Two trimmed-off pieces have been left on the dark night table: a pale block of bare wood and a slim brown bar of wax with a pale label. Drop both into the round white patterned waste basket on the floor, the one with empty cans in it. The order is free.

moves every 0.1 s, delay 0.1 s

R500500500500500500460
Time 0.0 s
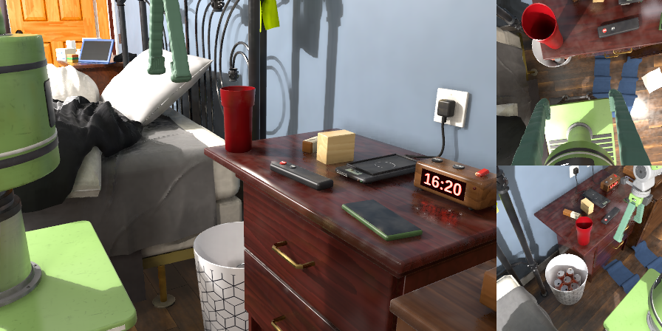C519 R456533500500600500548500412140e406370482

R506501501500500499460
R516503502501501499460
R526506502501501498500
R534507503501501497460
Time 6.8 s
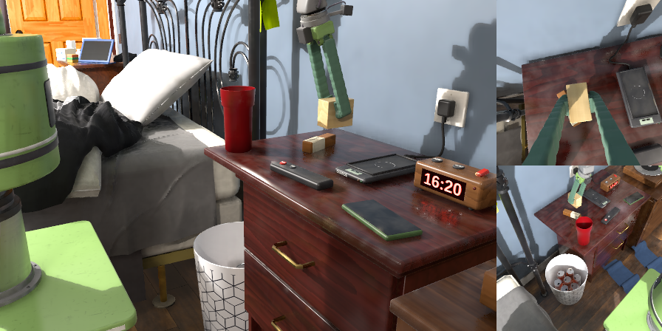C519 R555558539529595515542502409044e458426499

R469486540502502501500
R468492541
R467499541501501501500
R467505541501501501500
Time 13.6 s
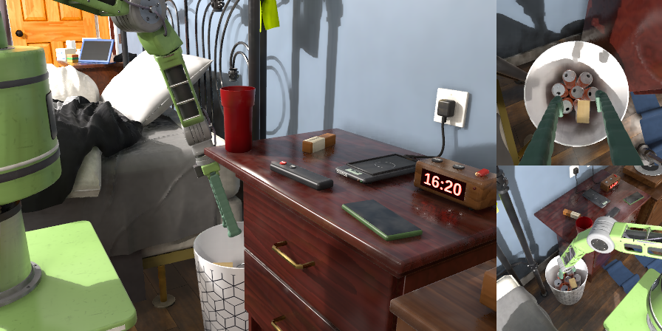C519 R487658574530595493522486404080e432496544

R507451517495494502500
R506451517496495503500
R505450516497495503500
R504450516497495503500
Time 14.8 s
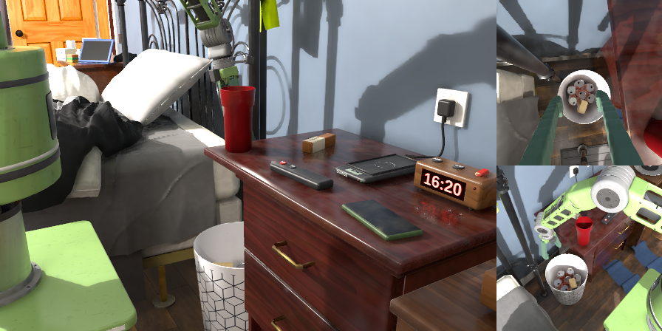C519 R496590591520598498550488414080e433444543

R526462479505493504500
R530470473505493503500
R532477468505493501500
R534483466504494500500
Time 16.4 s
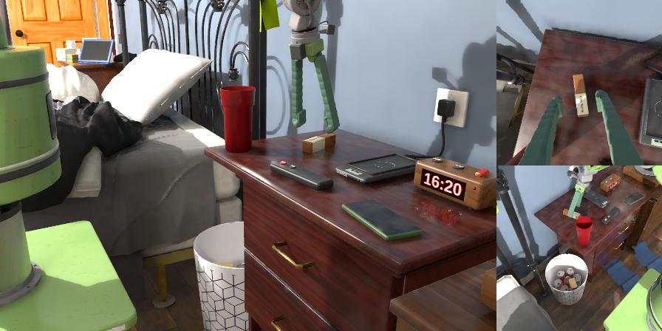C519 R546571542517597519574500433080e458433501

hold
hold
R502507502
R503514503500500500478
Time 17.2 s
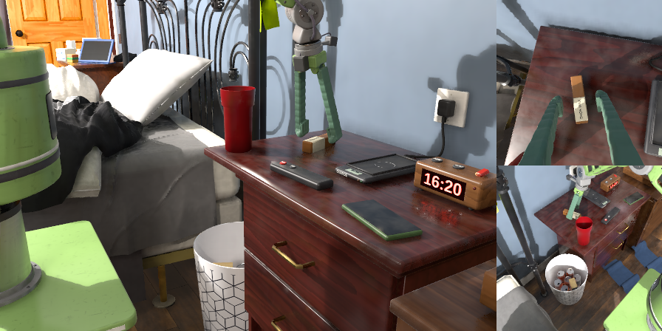C519 R548579544517597519574500432078e460440502

R502512502
R502509502
hold
hold
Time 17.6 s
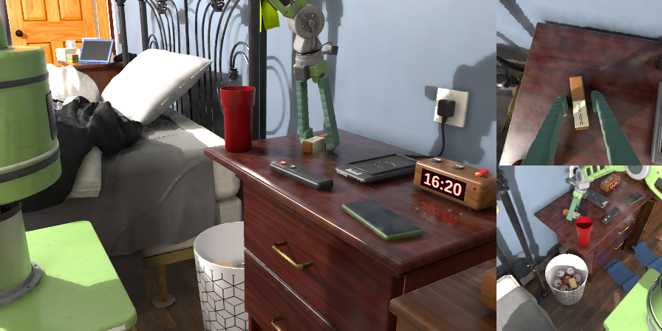C519 R549584545518597519574500432058e462445502

hold
hold
R500500500500499500460
R500500500500499500460
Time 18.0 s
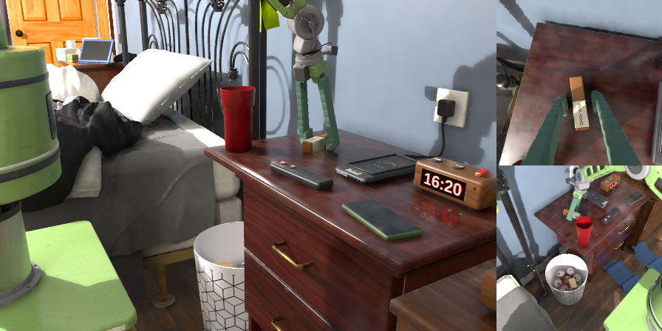C519 R549583545518596519574500433058e462445502

R500500500500500500460
hold
R500500500
R500500500500500500460
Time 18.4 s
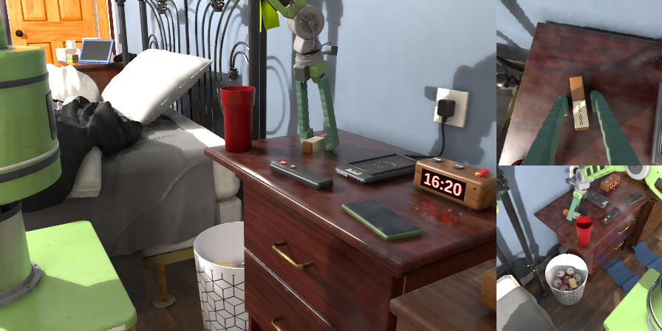C519 R549583545518596519574500433052e462445502

R500500500500500500460
R500500500500500500461
hold
hold
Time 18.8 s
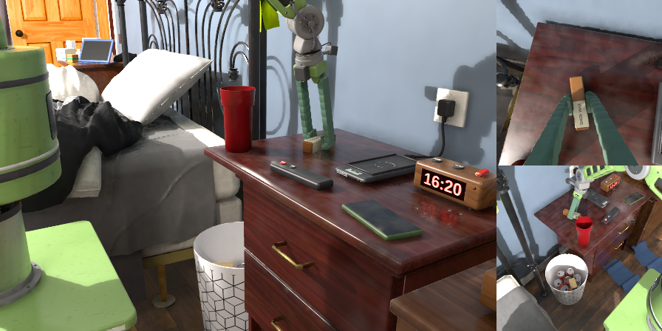C519 R549583545518596519574500433029e462445502

hold
hold
hold
hold
R500492500
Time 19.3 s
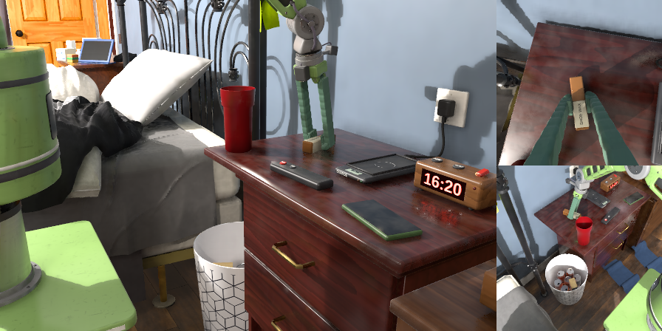C519 R549583545518596519574500433029e462445502

R499483501
R496474505
R493470509500501501500
R486468518500501502500
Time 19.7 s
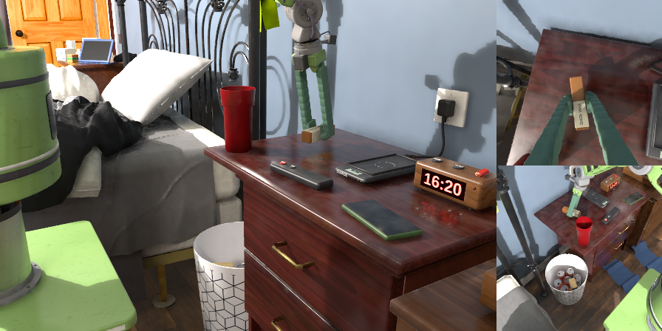C519 R548575546518596520574500433029e460440502

R479470527501501502500
R472479535500502503500
R468490540500502503500
R467501541500502503500
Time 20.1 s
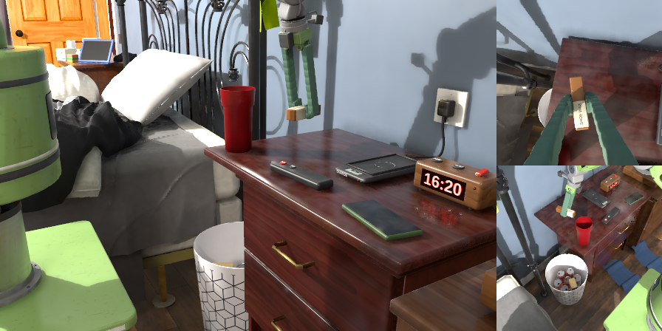C519 R537564559516597519572502431029e454430508

R466508540500502504500
R466516538499503504500
R467522537498503503500
R468527534497503502500
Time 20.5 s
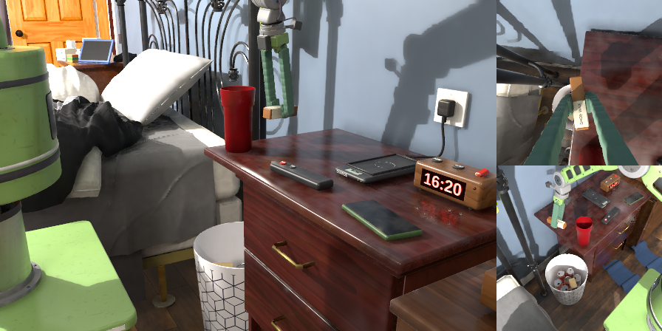C519 R522569577512598517569504428029e448431519

R470532530497503502500
R471537526497503502500
R473540522496503502500
R475543517496503502500
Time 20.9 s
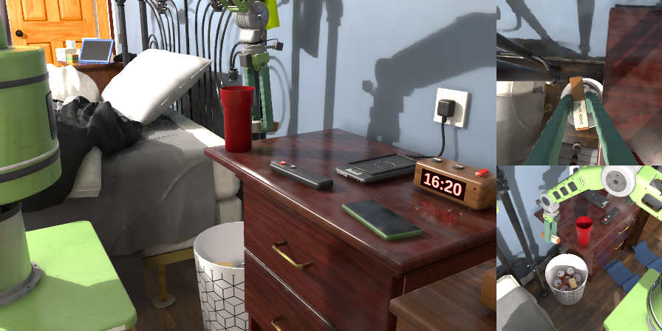C519 R509584590509599510565502424029e444441531

R477547513496503501500
R479549508497503500500
R481550504498503499500
R484550500498503499500
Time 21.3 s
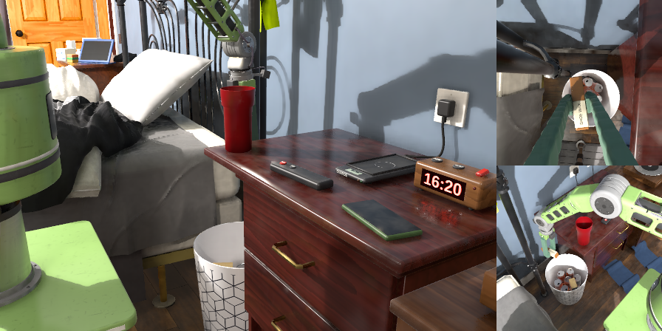C519 R499606595507600503561498421029e441459540

R485551497498503499500
R486552495499502498500
R488551493501502497500
R489551491502503497500
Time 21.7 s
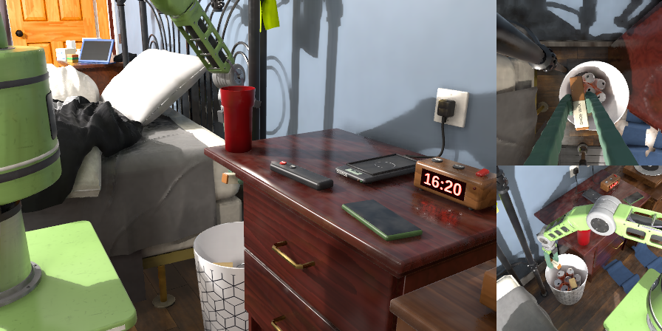C519 R492629593509600500558494419029e438477543

R489551490502503497500
R490551489503502496500
R491551489504502496500
R491551490505503496500
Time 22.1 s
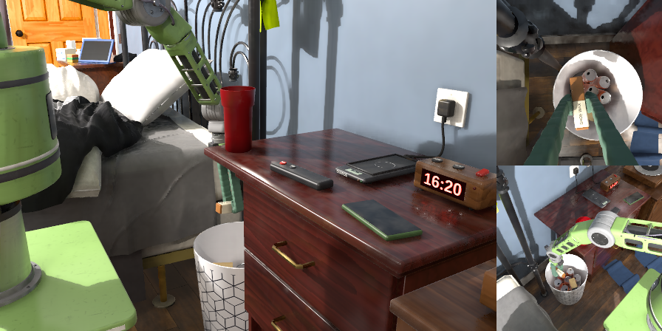C519 R488652589514599502554494416029e436493543

R491550491505503495500
R492545493506502495500
R493541494506501496500
R495535496505501497500
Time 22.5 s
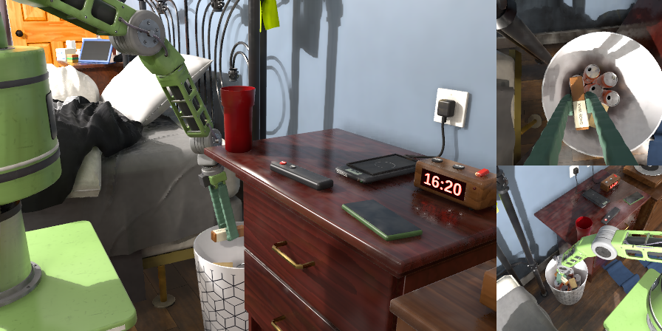C519 R484673585520598509551497414029e432510539

R497529497504501497500
R500522499503501498500
R500515500502500499500
R500507500
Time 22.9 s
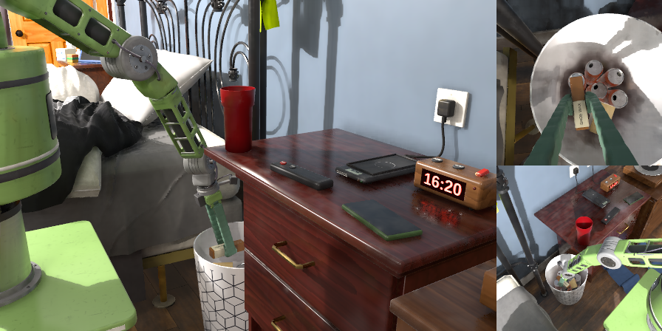C519 R482685584523597513549500413029e427525534

R501502500
hold
hold
R500500500500500500527
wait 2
R500499501
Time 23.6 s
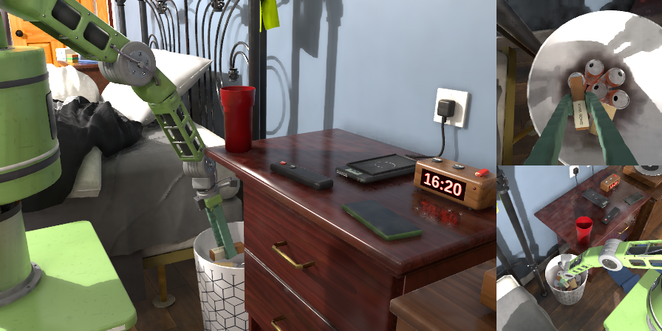C519 R483687584523596514550500413029e426528532

hold
hold
hold
hold
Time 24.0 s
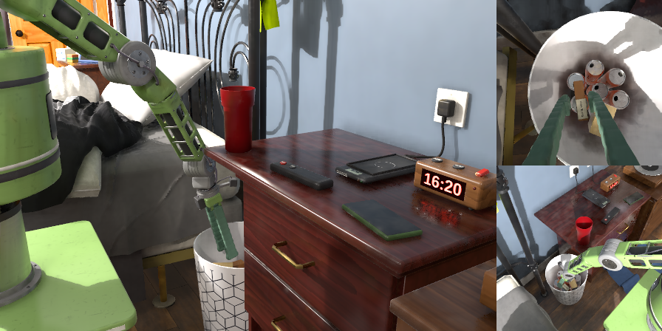C519 R483686584523596514550500413048e426527532

R500499500
R499491499
R498482498499500501500
R496473497
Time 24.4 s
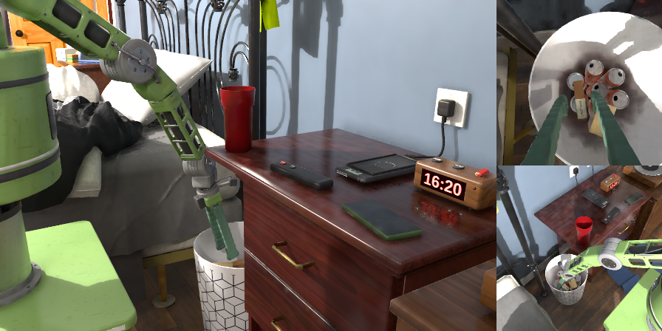C519 R482685584523596514550500413056e427524534

R494467496498500502540
R493461496497500503500
R493459495496501503500
R493461495497501503500
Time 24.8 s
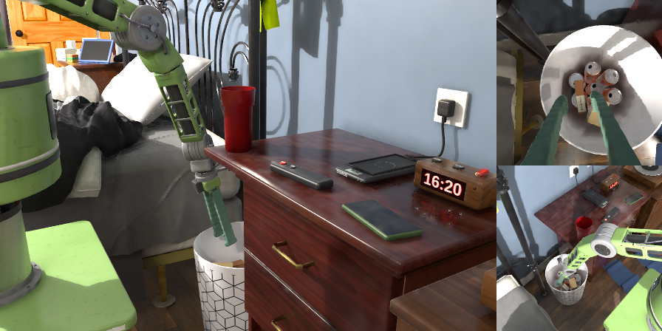C519 R480671583521597512550500413056e433504541

R493466495497500503500
R494472495
R495479497498500502500
R498488498
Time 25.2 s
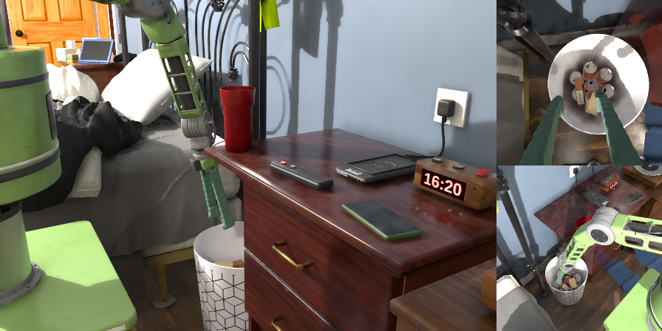C519 R478656581518598509550499413080e436487544

R499496499
R499500499499500500500
hold
hold
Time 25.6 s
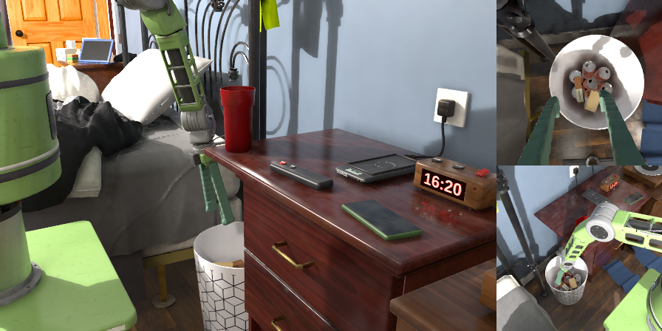C519 R477652581517598508550498413096e436483544

hold
hold
hold
hold
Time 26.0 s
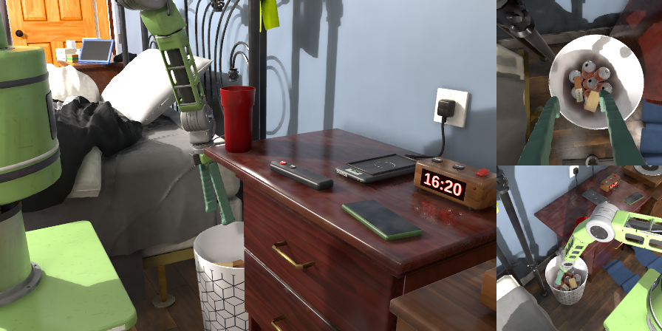C519 R477652581517598508550498413096e436483544

hold
hold
hold
hold
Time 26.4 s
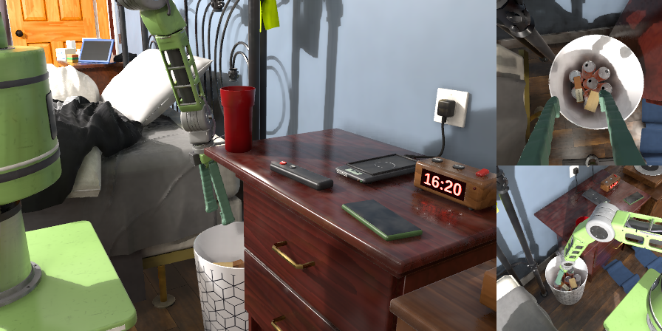C519 R477652581517598508550498413096e436483544

done
